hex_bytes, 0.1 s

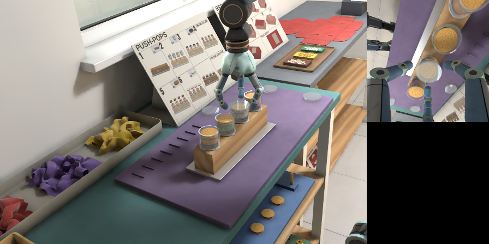R 106 504 1004, 0 100 0, -75 0 66, 72, tips 0 -44 146, 38 22 146, -38 22 146. Base. Camera 651, -5 48 87, 99 10 0

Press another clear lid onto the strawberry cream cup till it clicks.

72A7EB7918008008007FE800800800800800800800800800800800800
